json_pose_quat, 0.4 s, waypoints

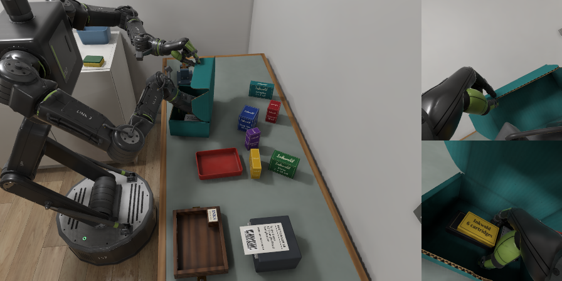R 502 -6 19, 7 17 -98, 98 -18 4, 78, tips 15 0 124, 21 94 125, 4 94 126, -12 94 122, -28 95 107. L 527 65 218, 72 -36 -59, -59 12 -80, 0, tips 14 -37 125, 16 -55 125, 6 -45 63, -10 -43 56, -22 -42 51. Base. Camera 475 -893 789, 8 69 -72, 99 -11 1
{"right": {"position": [0.502, -0.006, 0.019], "rotation": [0.042, -0.765, -0.638, -0.080], "gripper": 0.078, "thumb": [0.015, 0.000, 0.124], "index": [0.021, 0.094, 0.125], "middle": [0.004, 0.094, 0.126], "ring": [-0.012, 0.094, 0.122], "little": [-0.028, 0.095, 0.107]}, "left": {"position": [0.527, 0.065, 0.218], "rotation": [0.206, -0.529, 0.719, -0.402], "gripper": 0.000, "thumb": [0.014, -0.037, 0.125], "index": [0.016, -0.055, 0.125], "middle": [0.006, -0.045, 0.063], "ring": [-0.010, -0.043, 0.056], "little": [-0.022, -0.042, 0.051]}, "base": [0.000, 0.000, 0.000]}

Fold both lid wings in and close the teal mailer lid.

{"right": {"position": [0.503, -0.006, 0.013], "rotation": [0.043, -0.766, -0.637, -0.077], "gripper": 0.076, "thumb": [0.015, 0.002, 0.125], "middle": [0.004, 0.093, 0.126]}, "left": {"position": [0.529, 0.064, 0.227], "rotation": [0.192, -0.537, 0.726, -0.384], "gripper": 0.001, "thumb": [0.019, -0.068, 0.111], "index": [0.022, -0.030, 0.113], "ring": [-0.010, -0.042, 0.056], "little": [-0.021, -0.042, 0.051]}}
